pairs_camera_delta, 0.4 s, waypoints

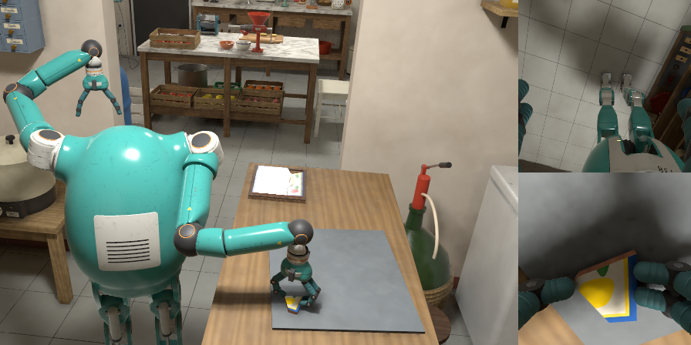R 99 368 1416, -4 89 46, 91 22 -35, 46, tips 0 -33 130, 12 30 131, -12 31 131. L -611 -233 1867, -4 89 46, 98 -4 18, 126, tips 0 75 145, 12 -74 147, -12 -74 147. Base. Camera 993, 4 -89 -46

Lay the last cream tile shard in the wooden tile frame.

R: position x=+0 y=-3 z=-2 grip=-15 thumb thumb_x=+0 thumb_y=+3 thumb_z=-1 index index_x=+0 index_y=-1 index_z=-1 middle middle_x=+0 middle_y=-2 middle_z=-1 | L: position x=+0 y=+0 z=+0 rotation rx=-0.1 ry=+0.0 rz=-0.1 | base forward=-1 left=+0 turn_left=+0.0
